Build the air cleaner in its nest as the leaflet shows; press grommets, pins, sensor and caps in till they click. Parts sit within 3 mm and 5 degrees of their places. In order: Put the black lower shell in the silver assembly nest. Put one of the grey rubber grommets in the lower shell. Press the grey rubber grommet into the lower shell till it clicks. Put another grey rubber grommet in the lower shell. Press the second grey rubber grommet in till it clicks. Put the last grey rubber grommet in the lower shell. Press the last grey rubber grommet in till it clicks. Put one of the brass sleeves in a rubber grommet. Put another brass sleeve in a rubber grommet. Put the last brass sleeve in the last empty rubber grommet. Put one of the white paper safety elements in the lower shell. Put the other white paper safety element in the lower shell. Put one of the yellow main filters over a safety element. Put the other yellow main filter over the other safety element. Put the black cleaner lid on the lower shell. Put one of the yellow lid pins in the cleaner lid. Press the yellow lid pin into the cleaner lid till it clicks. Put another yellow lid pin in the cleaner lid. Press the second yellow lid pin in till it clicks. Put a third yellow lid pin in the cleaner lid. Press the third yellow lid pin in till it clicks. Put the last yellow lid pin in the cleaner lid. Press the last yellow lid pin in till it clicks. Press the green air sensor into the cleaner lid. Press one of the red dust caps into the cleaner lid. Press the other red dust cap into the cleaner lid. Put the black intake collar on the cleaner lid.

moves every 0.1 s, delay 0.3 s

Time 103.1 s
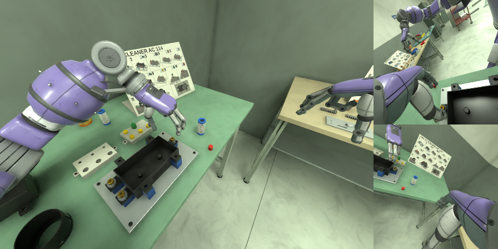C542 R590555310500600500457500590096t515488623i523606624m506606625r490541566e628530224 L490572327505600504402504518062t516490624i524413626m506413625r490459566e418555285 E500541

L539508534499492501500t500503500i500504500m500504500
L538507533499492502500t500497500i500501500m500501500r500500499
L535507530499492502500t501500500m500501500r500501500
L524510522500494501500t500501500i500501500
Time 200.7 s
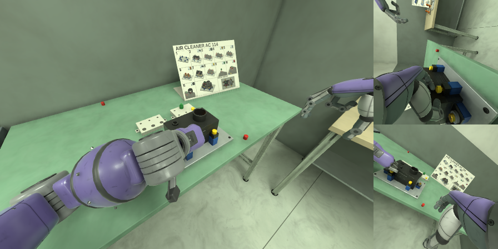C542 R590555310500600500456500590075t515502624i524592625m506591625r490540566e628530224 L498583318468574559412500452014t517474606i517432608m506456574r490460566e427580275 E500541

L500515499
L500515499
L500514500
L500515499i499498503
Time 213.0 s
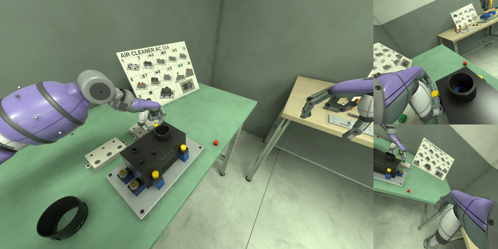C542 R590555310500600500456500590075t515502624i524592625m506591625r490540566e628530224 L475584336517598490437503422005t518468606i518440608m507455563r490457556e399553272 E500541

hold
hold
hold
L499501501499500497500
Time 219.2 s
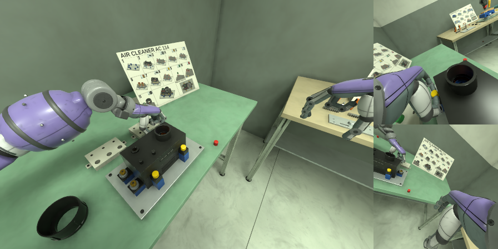C542 R590555310500600500456500590075t515502624i524592625m506591625r490540566e628530224 L475588337517598493437506422005t519467605i518440608m507455565r490458558e398555270 E500541

Lt500499500i500502500m500500501r500500501
Lt500501500i500499500
Lt500502500i500499500
L500503500t500503501i500498500
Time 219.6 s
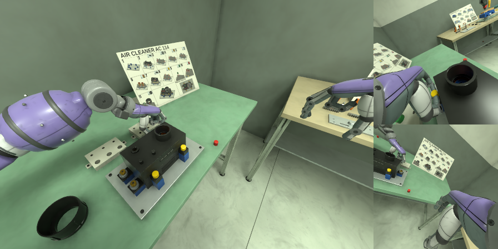C542 R590555310500600500456500590075t515502624i524592625m506591625r490540566e628530224 L475588337517598493437506422005t519467606i518439608m507455563r490457557e398555270 E500541

Lt500503501i500498500
Lt499505501i499494500m500500502r500501501
Lt499503500m500501505r500502504
Lt499502500i499497500m500501507r500501505
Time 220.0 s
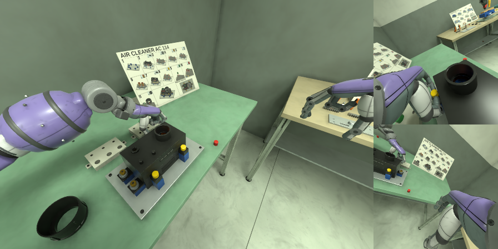C542 R590555310500600500456500590075t515502624i524592625m506591625r490540566e628530224 L475589337517598493437505422009t519470606i518437608m507455564r490457558e398555270 E500541

Lr500501505
L500498500m500500504r500501504
L499491498m500500503
L497485496498500501500
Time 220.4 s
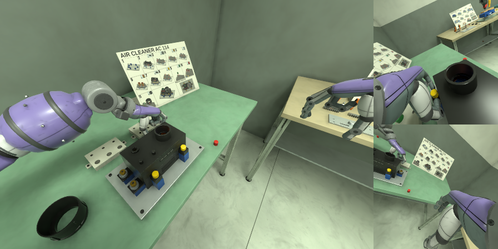C542 R590555310500600500456500590075t515502624i524592625m506591625r490540566e628530224 L475589337517598493437505422014t518473606i517432608m507457571r490459563e398555270 E500541

L493489491496499502500r500500501
L491497488495499502500
L493507491
L498513497
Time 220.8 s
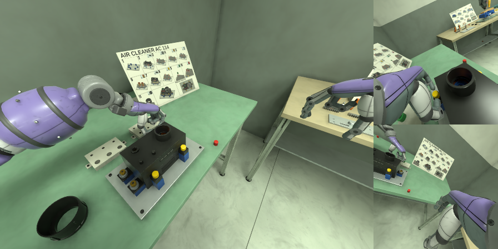C542 R590555310500600500456500590075t515502624i524592625m506591625r490540566e628530224 L473585335516598490438503422014t518474606i517432608m507457574r490460565e397553270 E500541

L500515499
L500515499
L499515498
L499513498i499498503
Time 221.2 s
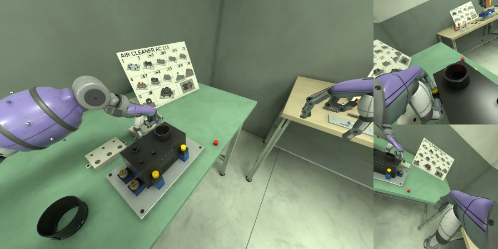C541 R590555310500600500456500590075t515502624i524592625m506591625r490540566e628530224 L472587333516598489438501422013t518474606i518434605m507457574r490460566e396553268 E500541

L499513498i499498504
Li499497505
Li499497506
hold
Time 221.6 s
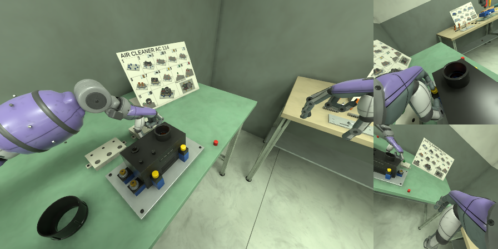C541 R590555310500600500456500590075t515502624i524592625m506591625r490540566e628530224 L472588333517598490438503422013t518474606i518434605m507457574r490460566e396554268 E500541

Li499496507
Li498495507
L499512498i498495507
L499504498
L498494499497501502500i498494507
L496485504500506502500
L492480513503511502500i499496502
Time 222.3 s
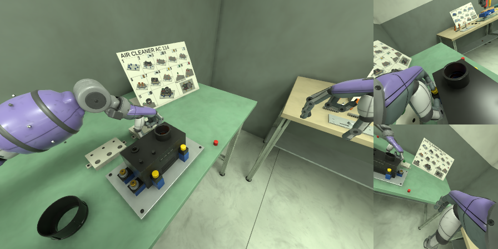C541 R590555310500600500456500590075t515502624i524592625m506591625r490540566e628530224 L472587333516598490438502422013t518474606i517433608m507457574r490460566e396554268 E500541

L484491524504514503500i501502496
L476505534505516503500i501504495
L473514539506517503500
L472516539506517503500
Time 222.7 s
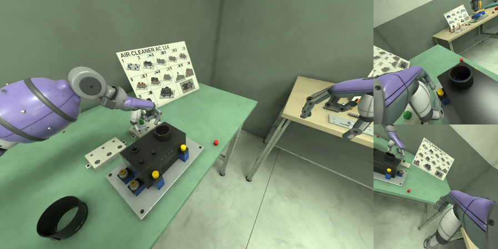C542 R590555310500600500456500590075t515502624i524592625m506591625r490540566e628530224 L467581338511599491428502431016t518474606i516429612m507457574r490460566e398551271 E500541

L472516538506516503500i500501499
L475516536506515503500
L482517525505512503500
L491516513504508503500
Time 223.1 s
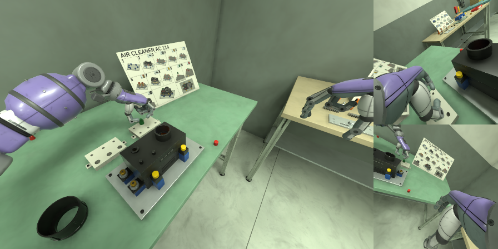C542 R590555310500600500456500590075t515502624i524592625m506591625r490540566e628530224 L456588355506600496413504451014t518474606i517432608m507457574r490460566e407552279 E500541

L495510505
hold
hold
hold
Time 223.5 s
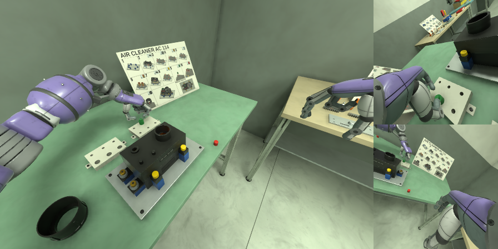C542 R590555310500600500456500590075t515502624i524592625m506591625r490540566e628530224 L451594362503600501407503464014t518473606i517433608m507457574r490460566e414552284 E500541

hold
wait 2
L501508502t499504500i499496500
L502516504
L502519503i500497500
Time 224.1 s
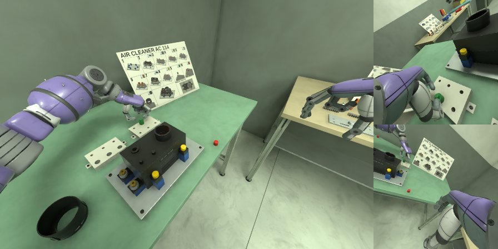C542 R590555310500600500456500590075t515502624i524592625m506591625r490540566e628530224 L450594362503600501407503463014t518473606i517433608m507457574r490460566e414552284 E500541

L501516501
L500509500
hold
hold
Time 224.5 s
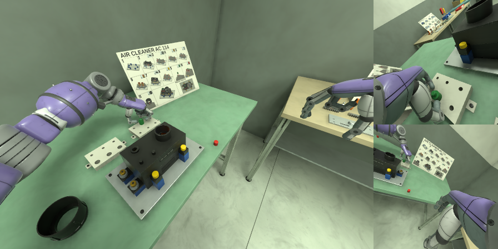C542 R590555310500600500456500590075t515502624i524592625m506591625r490540566e628530224 L451601363503600501407503463019t517477606i517429608m507457574r490460566e416555285 E500541

hold
Lt500495500i500505500
hold
Lt501496500i501505500
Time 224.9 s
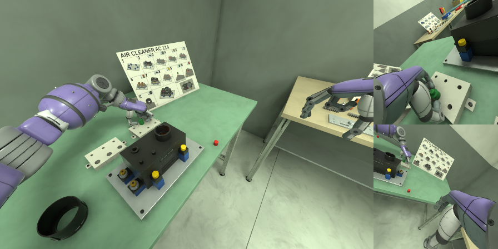C542 R590555310500600500456500590075t515502624i524592625m506591625r490540566e628530224 L451601363503600501407503463019t517477606i517429608m507457574r490460566e417555285 E500541

Lt501498500i501505500
Li501505500
Lt500498500i500505500
Lt500497500i500502500
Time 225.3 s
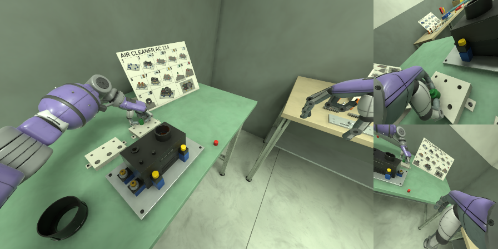C542 R590555310500600500456500590075t515502624i524592625m506591625r490540566e628530224 L451601363503600501407503463012t517472606i518435608m507457574r490460566e417555285 E500541

Lt500500499i500501499
Lt500497498i501504498m500500498r500500498
Lt500495497i501507496m500500497r500500497
L500495500m500500497e497494501
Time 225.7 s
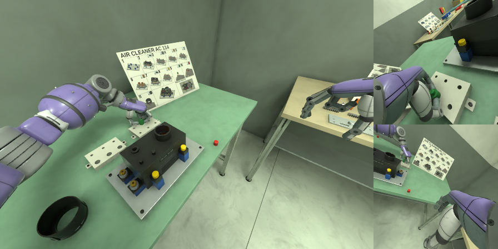C542 R590555310500600500456500590075t515502624i524592625m506591625r490540566e628530224 L451601363503600501407503463009t517471607i518438608m507457574r490460566e417555285 E500541

L500486500t500494498i501508497m500500497r500500497
L500475499500501500500t501494498m500500497r500500497
L501467497500502500500m500500497
L503464489500503500500m500500497r500500497
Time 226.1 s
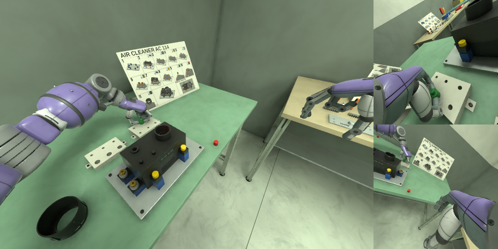C542 R590555310500600500456500590075t515502624i524592625m506591625r490540566e628530224 L451599363502600501407503463008t517470606i518438608m507456570r490460563e416553285 E500541

L507465475500503500500
L510471463500504499500m500500497r500499497
L512480455499506499500
L513487451499507500500e473500476
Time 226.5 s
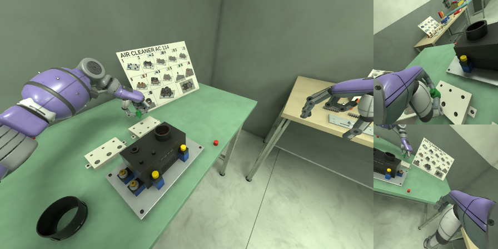C542 R590555310500600500456500590075t515502624i524592625m506591625r490540566e628530224 L452584358502600501406503467007t518470607i518438608m507456567r490460559e410549282 E500541

L514489450499507500500t500494497m500499498r500499499e475498476
L514490449499507499500e479498478
L514489450499507499500
L514489452499507499500r500499499
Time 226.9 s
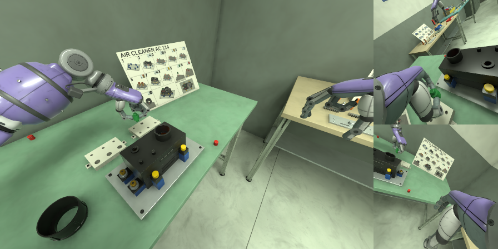C542 R590555310500600500456500590075t515502624i524592625m506591625r490540566e628530224 L458577337502600502403502475008t518470607i518438608m507456564r490459557e398548272 E500541

L514490453499507500500
L511495462499506500500
L507504475
L504507486499502499500
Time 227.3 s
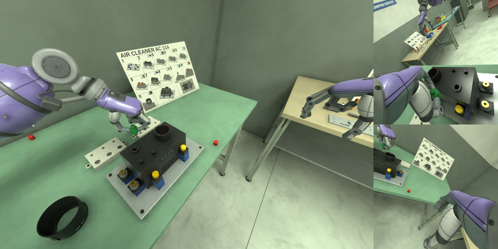C542 R590555310500600500456500590075t515502624i524592625m506591625r490540566e628530224 L464572316502600502401503485008t518470607i518438608m507455563r490457556e391547264 E500541

hold
hold
L500500501499500500500
hold
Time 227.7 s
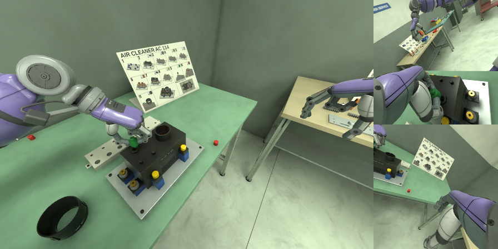C542 R590555310500600500456500590075t515502624i524592625m506591625r490540566e628530224 L466573309503600501401503489008t518470607i518438608m507455563r490457556e389548261 E500541

hold
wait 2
L498501498
L496502497499500500500
L497502497
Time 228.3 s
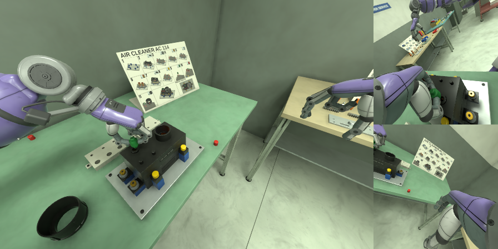C542 R590555310500600500456500590075t515502624i524592625m506591625r490540566e628530224 L466573309503600500401503489008t518470607i518438608m507455563r490457556e389548261 E500541

Lt499495497
L500501500
L500503501
L500504500
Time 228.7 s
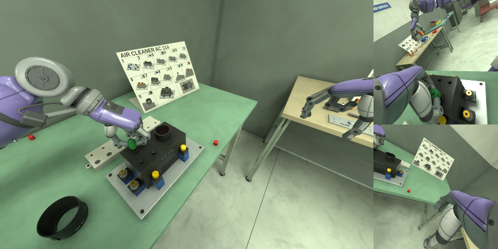C542 R590555310500600500456500590075t515502624i524592625m506591625r490540566e628530224 L465574308503600499401503489008t518470607i518438608m507455563r490457556e389548260 E500541

L500503500
L499502500
hold
L500502500
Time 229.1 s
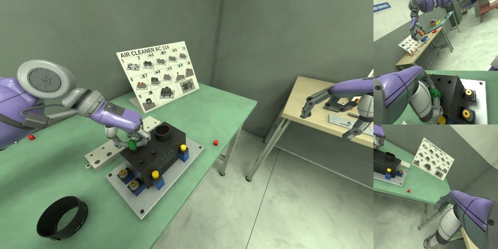C542 R590555310500600500456500590075t515502624i524592625m506591625r490540566e628530224 L465575308503600499401503489008t517470607i518438608m507455563r490457556e388548260 E500541

L501502500
L501502500
L500501500
hold
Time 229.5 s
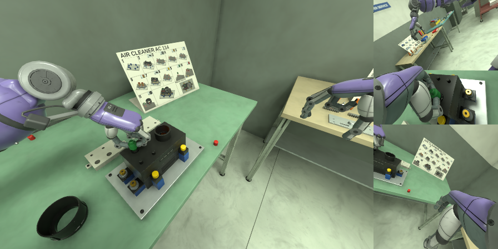C542 R590555310500600500456500590075t515502624i524592625m506591625r490540566e628530224 L465576308503600499401503489008t517470606i518438608m507455563r490457556e389549260 E500541

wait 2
L500503500t500491495i503513493
L500506500t500487493i503516490
L500508500
L500510500t502485493i500517490
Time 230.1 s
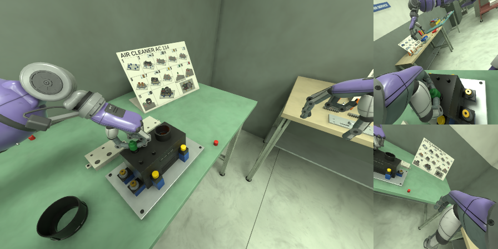C542 R590555310500600500456500590075t515502624i524592625m506591625r490540566e628530224 L465576308503600499401503489008t517470606i518438608m507455563r490457556e388549259 E500541

L500513499i494515491
L499515500
hold
hold
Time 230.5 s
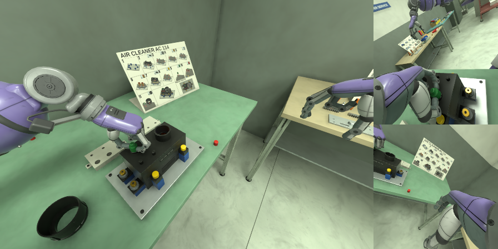C541 R590555310500600500456500590075t515502624i524592625m506591625r490540566e628530224 L465578308503600499401503489007t513469605i522438608m507455563r490457556e388550259 E500541

L500509501e499499499
L500504501
L500501501
L500499501
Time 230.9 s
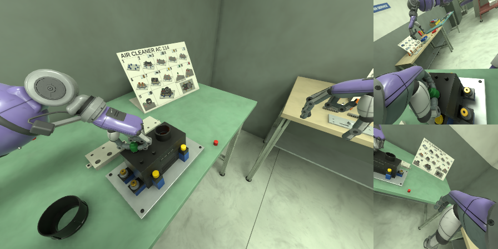C541 R590555310500600500456500590075t515502624i524592625m506591625r490540566e628530224 L465579308504600500401503489007t513469605i520437607m507455563r490457556e388549259 E500541

L500499501
L500499501
hold
hold
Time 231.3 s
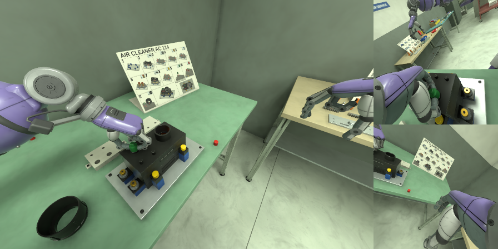C542 R590555310500600500456500590075t515502624i524592625m506591625r490540566e628530224 L465578308503600499401503489007t514469606i519438608m507455563r490457556e388549259 E500541

Lt502492496i501509496
Lt499500500i500501500
Lt499501500i500499500
Lt500502500i500498500
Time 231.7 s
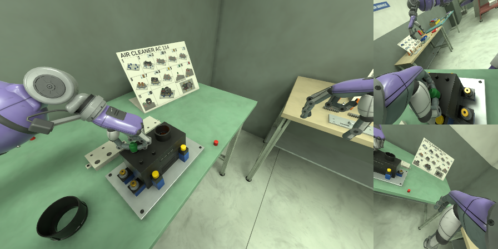C542 R590555310500600500456500590075t515502624i524592625m506591625r490540566e628530224 L465578308503600499401503489007t515469607i519438608m507455563r490457556e388549259 E500541

Lt500503499i500498499
Lt500503500i500497500
Lt501507500i499493499m500501504r500501504
Lt501504500i498494499m500500506r500502506
Lt502503500m500500506r500503507
